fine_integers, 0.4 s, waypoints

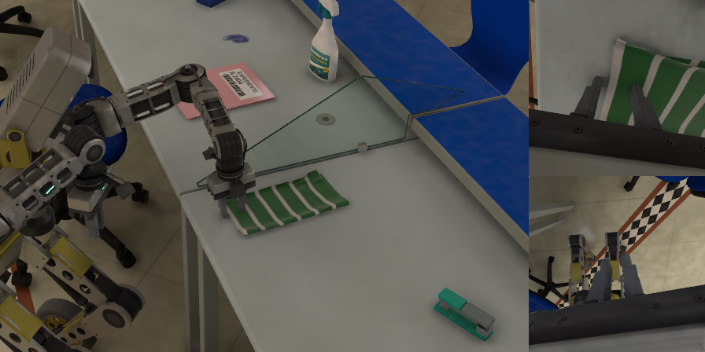R 330 -161 251, 0 1 -100, 16 -99 -1, 15. L 454 243 16, 4 5 -100, 65 76 6, 40. Camera 1048 -1122 1346, -27 72 -63, 92 38 4
33025,-16054,25054,-31262,-2457,57,1511,45366,24251,1583,10819,29248,935,4000

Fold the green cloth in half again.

33029,-16067,25069,-31264,-2457,57,1511,45359,24249,966,10823,29242,922,4000
